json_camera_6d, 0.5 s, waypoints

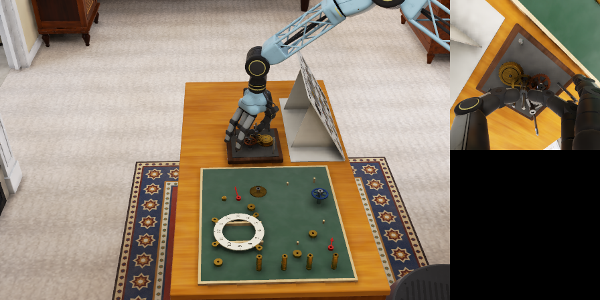R 108 -63 1943, 0 81 59, -80 36 -48, 11, tips 0 -21 157, 30 100 174, 0 14 160, -30 100 174. Camera 1205, -1 -79 -61
{"arm": {"position": [0.108, -0.063, 1.943], "rotation": [0.600, 0.474, -0.644, -0.800, 0.356, -0.483], "gripper": 0.011, "thumb": [0.000, -0.021, 0.157], "index": [0.030, 0.100, 0.174], "middle": [0.000, 0.014, 0.160], "ring": [-0.030, 0.100, 0.174]}}

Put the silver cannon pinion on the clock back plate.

{"arm": {"position": [0.108, -0.060, 1.945], "rotation": [0.600, 0.475, -0.644, -0.800, 0.355, -0.483], "gripper": 0.008, "thumb": [0.000, -0.020, 0.156], "index": [0.030, 0.099, 0.174], "middle": [0.000, 0.013, 0.160], "ring": [-0.030, 0.100, 0.174]}}
